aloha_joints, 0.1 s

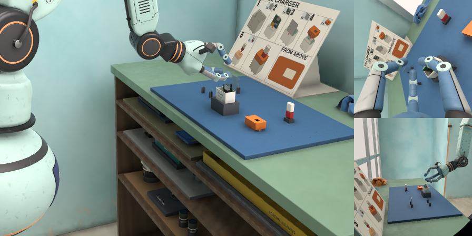R joints -28 37 120 -152 55 -11, 571 223 137, 92 8 -38, -38 -2 -92, 26, tips 0 -21 147, 18 10 147, -18 11 147. Torso joints 268. Base. Camera -88 -1069 545, 35 86 -36, 93 -37 2
[-0.495, 0.646, 2.091, -2.647, 0.959, -0.198, 0.18, 0.000, -0.021, 0.147, 0.018, 0.010, 0.147, -0.018, 0.011, 0.147, 0.268, 0.000, 0.000, 0.000]

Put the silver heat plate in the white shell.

[-0.507, 0.597, 2.068, -2.578, 0.819, -0.269, 0.18, 0.000, -0.021, 0.147, 0.017, 0.010, 0.147, -0.018, 0.011, 0.147, 0.268, 0.000, 0.000, 0.000]
